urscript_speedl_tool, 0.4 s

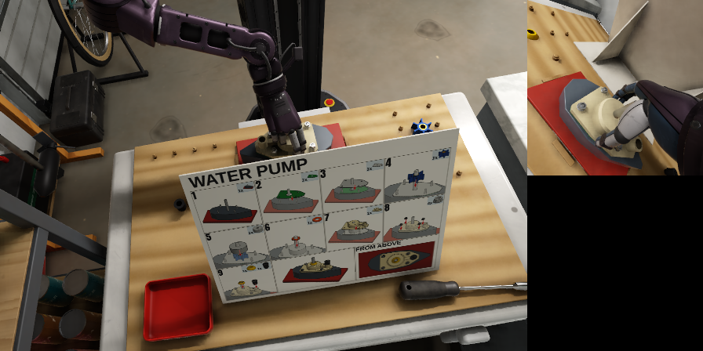R -13 645 424, 0 100 0, 40 0 -92, 69, tips 13 -1 104, 20 80 105, 5 80 105, -8 34 56, -18 33 50. Base. Camera 737, -10 88 46, 99 11 0

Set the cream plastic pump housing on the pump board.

speedl(in_tool([0.000, 0.000, 0.000, 0.00, 0.00, 0.00]), a=5)
rq_move(99)
set_thumb([0.000, 0.025, 0.000])
set_index([0.000, -0.018, 0.000])
set_middle([0.000, -0.022, 0.000])
set_ring([0.000, 0.000, 0.000])
set_little([0.000, 0.000, 0.000])
set_base([0.000, 0.000, 0.000])
